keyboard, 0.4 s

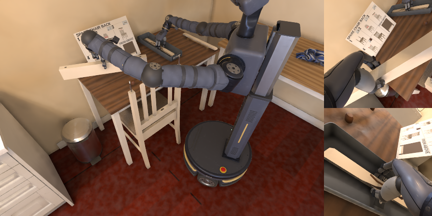R -23 860 1470, 0 100 0, -76 0 -65, 28, tips 15 25 124, 24 68 125, 7 68 126, -10 43 56, -22 42 51. L -311 591 856, 0 100 0, 21 0 -98, 24, tips 15 -27 124, 24 -66 125, 6 -66 125, -10 -43 56, -22 -42 51. Base. Camera 1641, -2 74 67, 100 2 0

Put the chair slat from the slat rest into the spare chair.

R> d43 r69 w6 z17 thumb 0 -8 0 index 0 8 0 middle 0 9 0 ring 0 -1 4 little 0 -1 3 L> x15
